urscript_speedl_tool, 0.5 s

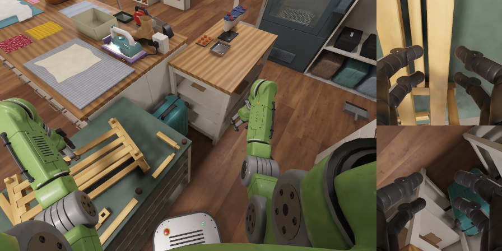R 266 706 462, -7 100 4, -96 -6 -28, 36, tips 18 -26 146, 18 26 147, -18 26 147, -18 -26 146. L -457 601 259, 0 100 0, -64 0 77, 36, tips 19 26 147, 18 -27 147, -18 -27 147, -18 27 147. Base. Camera 796, 0 84 55, 100 0 0

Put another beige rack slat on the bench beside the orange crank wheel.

speedl(in_tool([0.000, 0.000, 0.000, 0.00, 0.00, 0.00]), a=5) # right
rq_move(182) # right
set_thumb([0.000, 0.000, 0.000]) # right
set_index([0.000, 0.000, 0.000]) # right
set_middle([0.000, 0.000, 0.000]) # right
set_ring([0.000, 0.000, 0.000]) # right
speedl(in_tool([0.001, 0.000, 0.023, 0.00, 0.00, 0.00]), a=5) # left
rq_move(238) # left
set_thumb([0.000, -0.021, -0.008]) # left
set_index([0.000, 0.026, -0.011]) # left
set_middle([0.000, 0.027, -0.011]) # left
set_ring([0.000, -0.027, -0.011]) # left
set_base([0.000, 0.000, 0.000])
